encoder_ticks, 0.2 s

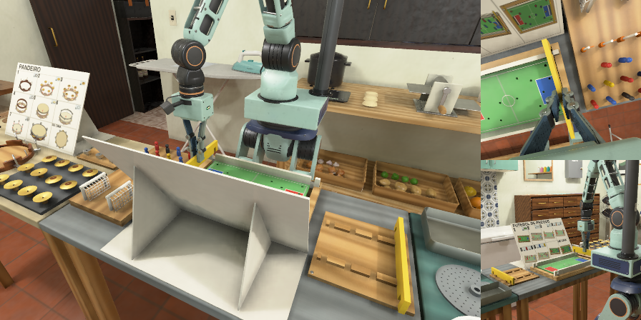R joints 6 23 -15 126 11 32 -29, 388 -126 912, 0 0 -100, -1 -100 0, 9. Torso joints 379. Base. Camera 960 274 1296, -79 -36 -50, -42 91 1
2120,2313,1879,3483,2174,2413,1716,9,379,0,0,2048

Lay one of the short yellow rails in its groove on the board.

2125,2320,1882,3485,2178,2404,1711,0,379,0,0,2048
